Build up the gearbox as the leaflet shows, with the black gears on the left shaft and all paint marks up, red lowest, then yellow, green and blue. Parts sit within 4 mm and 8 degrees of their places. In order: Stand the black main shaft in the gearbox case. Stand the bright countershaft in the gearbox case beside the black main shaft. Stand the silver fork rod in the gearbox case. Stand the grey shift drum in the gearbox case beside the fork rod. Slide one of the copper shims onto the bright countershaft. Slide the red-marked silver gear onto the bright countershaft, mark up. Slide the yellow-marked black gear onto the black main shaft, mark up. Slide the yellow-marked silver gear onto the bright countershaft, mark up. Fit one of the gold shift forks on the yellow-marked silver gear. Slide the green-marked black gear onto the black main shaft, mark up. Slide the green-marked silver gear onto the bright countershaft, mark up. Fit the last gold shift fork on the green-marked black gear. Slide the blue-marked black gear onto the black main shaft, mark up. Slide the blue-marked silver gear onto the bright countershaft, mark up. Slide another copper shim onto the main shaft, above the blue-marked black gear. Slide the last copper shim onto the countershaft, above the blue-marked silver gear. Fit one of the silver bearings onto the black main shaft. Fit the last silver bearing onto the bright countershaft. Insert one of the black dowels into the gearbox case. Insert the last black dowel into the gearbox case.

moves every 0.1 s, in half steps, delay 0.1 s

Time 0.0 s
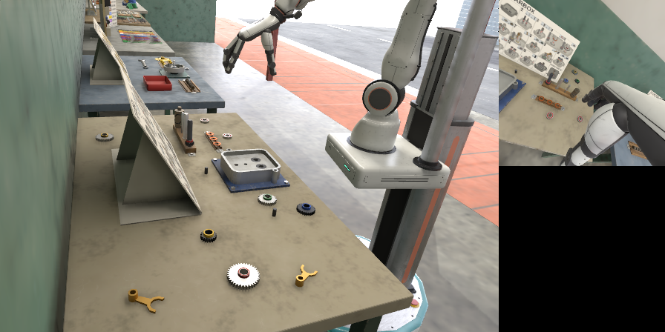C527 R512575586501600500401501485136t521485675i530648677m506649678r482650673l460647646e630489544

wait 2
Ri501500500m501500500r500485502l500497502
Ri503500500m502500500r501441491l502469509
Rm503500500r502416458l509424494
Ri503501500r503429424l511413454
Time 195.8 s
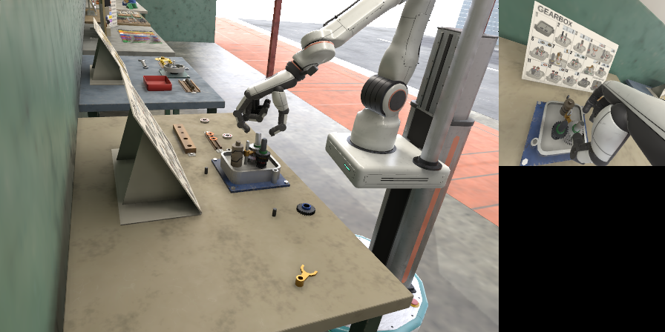C527 R520601507499599489401500511033t522529661i522605662m509562605r486557593l470556583e635490556

R504450469516494497500l500499502
R503482478512494498500
R503508489508496497500
R501514496
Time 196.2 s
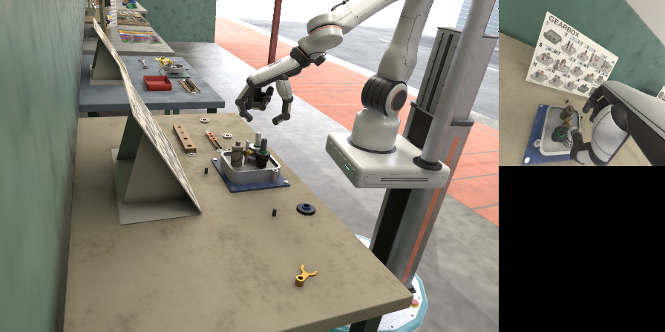C527 R521594502500600499400500508033t522529661i522605662m509562605r486557594l469555585e634490558

hold
hold
hold
Rt500499501i500501502
Rt501491508i498511510
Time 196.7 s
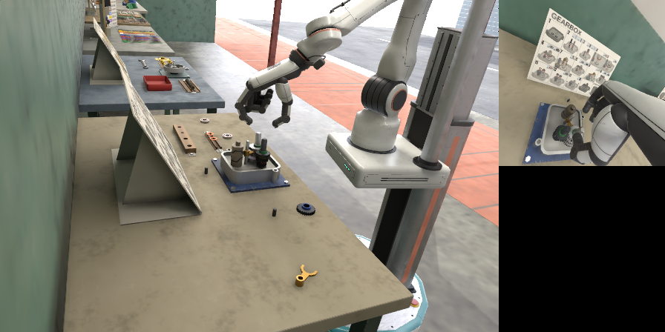C527 R521595502500600500400500507034t522529661i522605663m509562605r486557594l469555585e633489557

Rt503477514i498527515
Rt500466513i500537511
Rt499468507i502530503
Rt498479500
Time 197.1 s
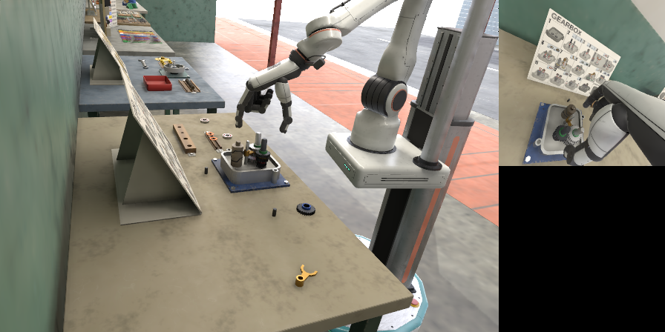C527 R521595502500600500400500507080t523499676i520640678m509562605r486557594l469555585e633489557

hold
Rt499497499
hold
hold
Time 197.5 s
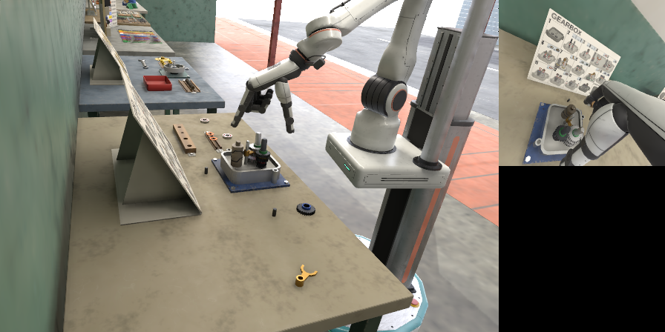C527 R521595502500600500400500507097t522486675i522647677m509562605r486557594l469555585e633489557

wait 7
R503486484t500509501i499495501
R507476464t500515501i499489501
R511484433t500516501i500488501
R516504408t500513500i500491499
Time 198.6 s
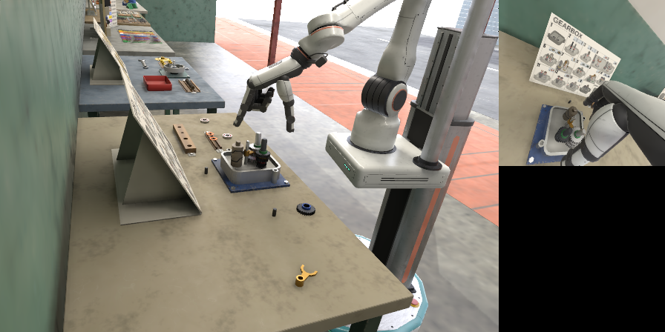C527 R521592498500600500400500507086t521493676i521640679m509562605r486557594l469555585e632489557

R516516396t500513500i500492499
R518518391t500514500i500490500
R519520392t500514500i500488500
R519520392t500511500i500488500
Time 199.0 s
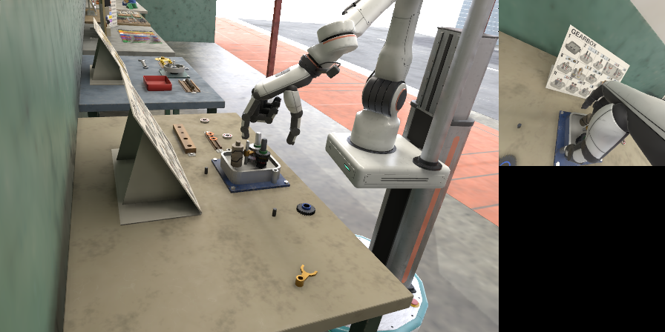C527 R524594476500600501400500508063t521510676i521627678m509562605r486557594l469555585e621489549

R517520395t500510500i500489500
R517518395t500509500i500488500
R517518393t500509500i500488500
R517518393t500509500i500488500
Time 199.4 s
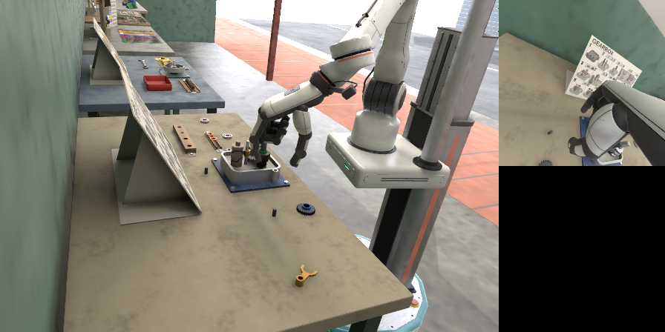C527 R528599453500600501400500508042t521524676i521612678m509562605r486557594l469555585e612491534

R517518395t500509500i500487500
R518518397496500501500t500509500i500489500
R517518393t500503500i500494500
R517518395t500503500i500497500
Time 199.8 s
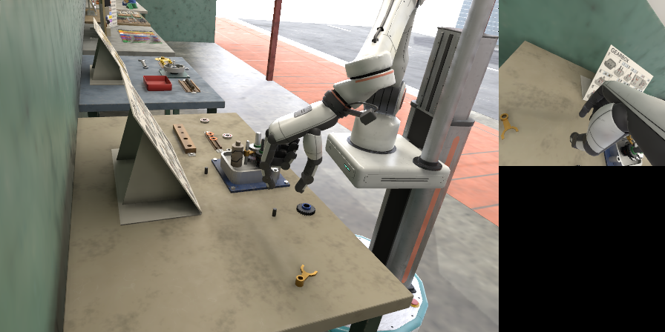C527 R531603429500600501400500508023t521535677i521596678m509562605r486557594l469555585e606497516

R516520398t500503500
R516524396t500504499i500494498m500500499r500500499l501500499
R517532399t500501500i500499500m499500500r499500500l501500500
R517542406t500501500
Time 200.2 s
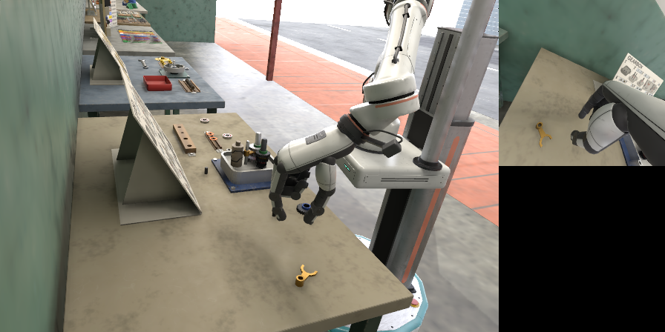C527 R535608406500600501400500508017t521539676i522593678m509562605r486557594l470555585e603508498

R512552429m500500501r500500501
R507554453
R502546476
R500534494
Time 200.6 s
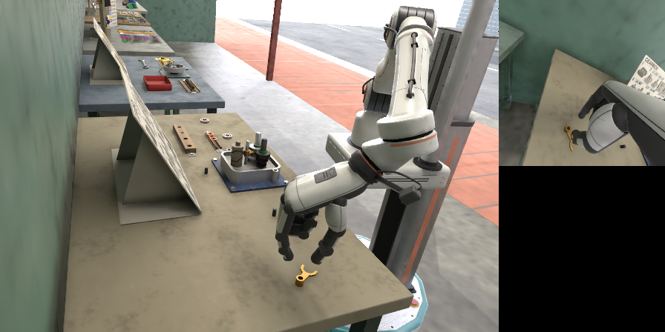C527 R537619389500600501400500508017t521539676i522593678m509562605r486557594l470555585e601521484

R499516503
hold
hold
hold
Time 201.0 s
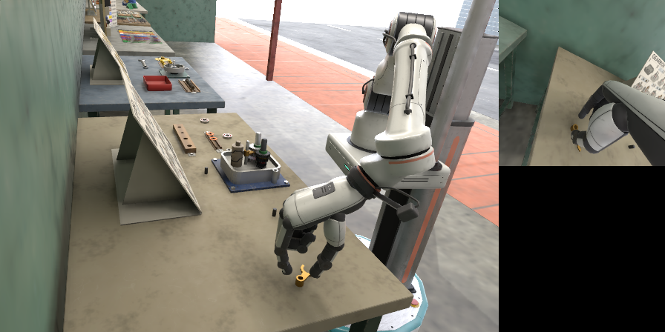C527 R537624388499600500400499508017t521539676i522593678m509562606r486557594l470555585e601523483

hold
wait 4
R502510506502502499500
R503522508
R502526506
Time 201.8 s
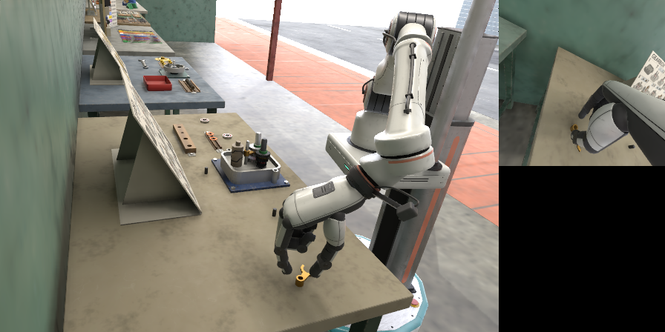C527 R537624388500600500400500508017t521539676i522593678m509562606r486557594l470555585e601523483

R501520504
R501516504
R501510502
R501504502
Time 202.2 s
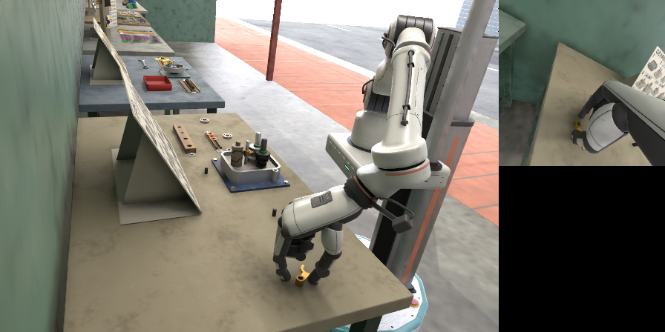C527 R537630389500600500400500509017t521539676i522593678m509562606r486557594l470555585e601525482

R503504501
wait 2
Rt500505500i500494500
hold
Ri500493500
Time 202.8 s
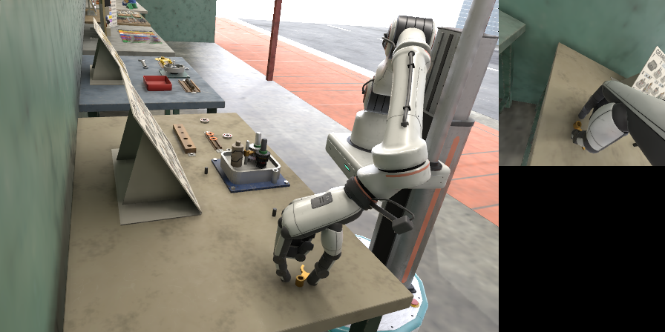C527 R537629389499600500400499509013t521542676i521592679m509562606r486557594l470555585e601525481

Rt500504500i501492499
Ri501492499
Rt500504500i501492499
Rt500504500i501494500
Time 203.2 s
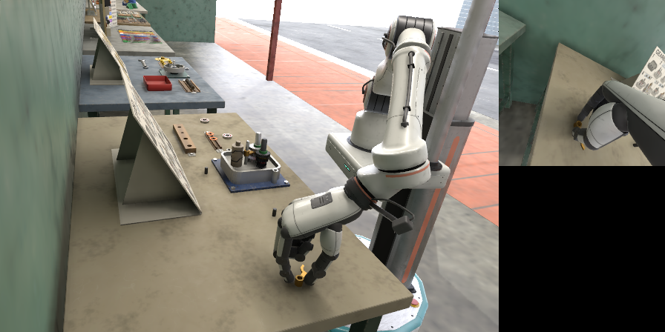C527 R537630388499600500400499509006t521546676i522585678m509562606r486557594l470555585e601525481

Rt500504500i501494500
R503500503t500504499i501494498m500500499r500500499
R503498503t501513495i502486494m500500496r500500496l500501497
R501490504t502522492i504478491m500499495l501500496
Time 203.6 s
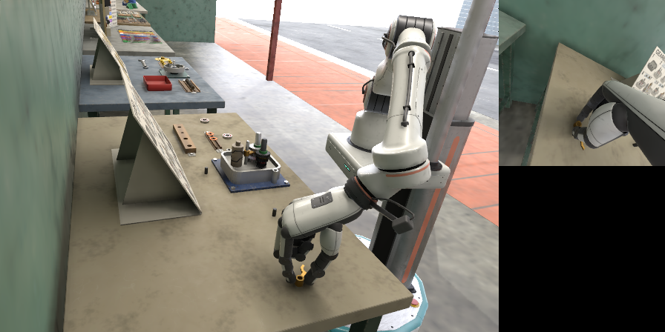C527 R537629389499600500400499509003t521548677i523582679m509562605r486557594l470555585e601525481

R501480502t502525491i504477490m500500495r500500496l501501496
R501472502i504477491m500500495r500500496l501501496
R501472502t503524492m500500495r500500496
R501476502m500500496r500501496l501501497
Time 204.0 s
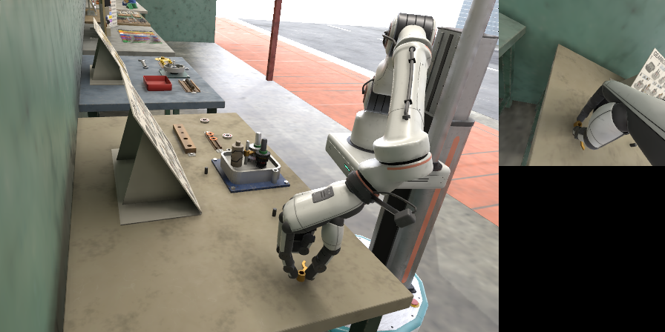C527 R538626389500600500400500508001t521549676i523580678m509562599r486557588l470556579e601524482

Rm500500496r500501496l500501497
Rm500500496r500501496l500501497
hold
Rm500500496r499501497l500501497
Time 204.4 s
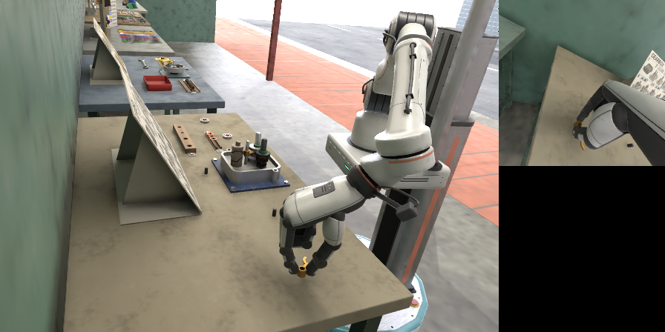C527 R538624389500600500400500509001t521549676i523581678m509562594r486558583l470558575e601523483

R499488509
R496470520500504500500m500501497r499501498l500501498
R489458544500512500500m500502498r500502498
R482458572500522500500
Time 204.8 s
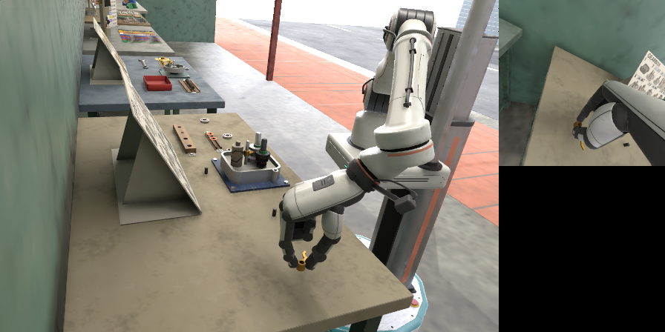C527 R537620391500600500401500511001t521549676i523581678m510563590r486559581l469559573e601521484

R479466594502528499500
R476470603502532499500
R476472603502532499500
R476474605504532499500
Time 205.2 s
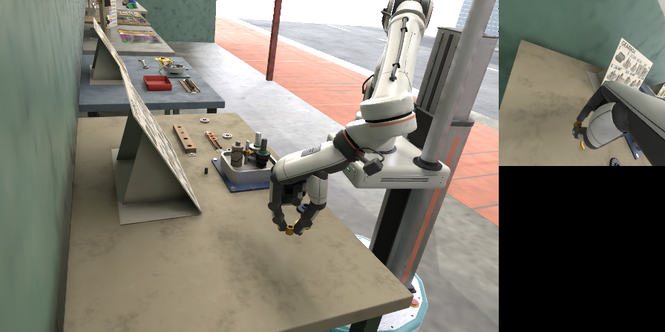C527 R532613411500600500405500531002t521549676i523581678m510564589r486560580l469559573e601512494

R474474606504532499500
R475474608504532499500
R475472608504532499500
R474472606506532498500
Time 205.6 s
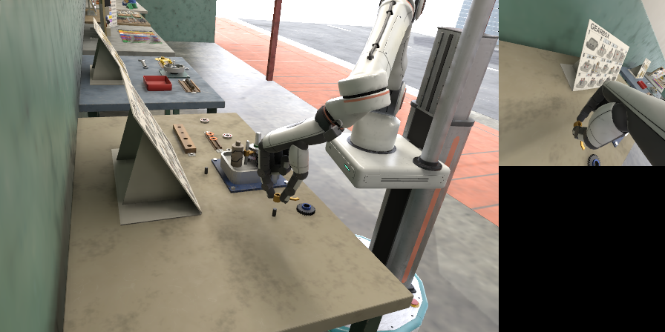C527 R527608434500600500415500553002t521549676i523581678m510564589r486560580l469559573e600504505

R474474606506532498500
R474474606504532499500
R474472606504532501500
R475472608504534501500
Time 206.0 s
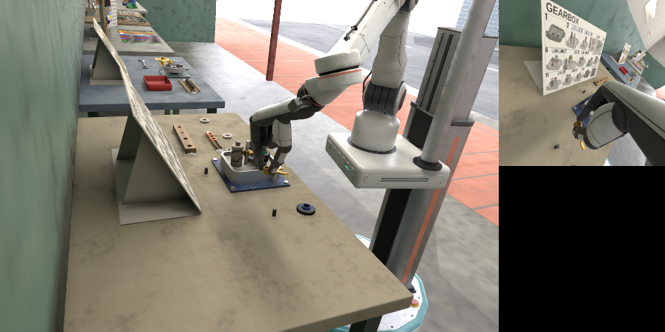C527 R521602456501600501430500571002t521549676i523581678m510564589r486560580l469559573e600499515

R476474605504532499500
R473474608504532499500
R474472606504532499500
R474474606504532499500
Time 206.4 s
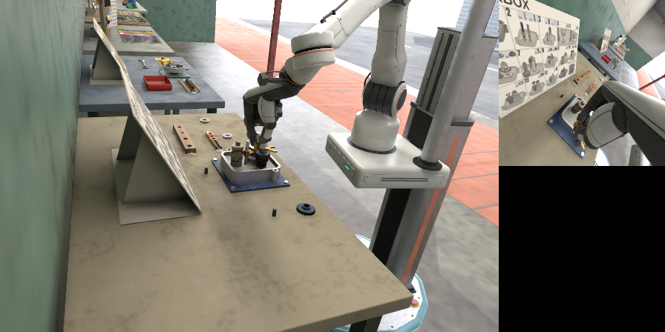C527 R516596479502600501448500586002t521549676i523581678m510564589r486560580l469559573e600495524

R476480597504530499500
R479494583504526499500
R487510561504518499500
R494522534504510501500
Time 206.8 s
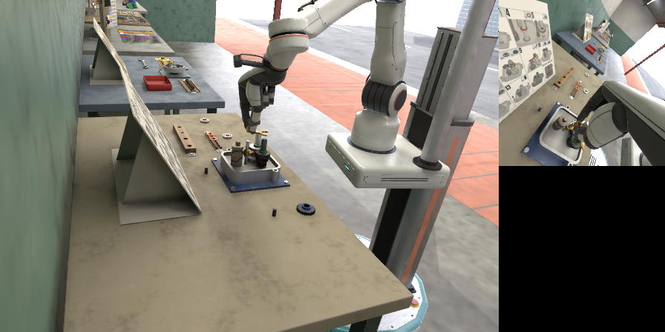C527 R511594498503600501467500594002t521549676i523581678m510564589r486560580l469559573e599494530

R500522513
hold
R501502502500500500500
hold
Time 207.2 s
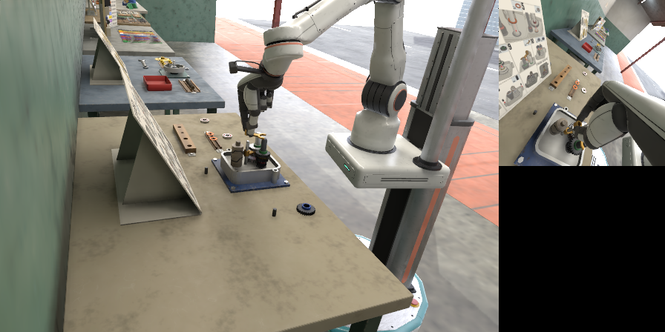C527 R511597500503600503469498595002t521549676i523581678m510564589r486560580l469559573e598494530

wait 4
Rt504524492r499501499
hold
R503500501
R504504501502498499500
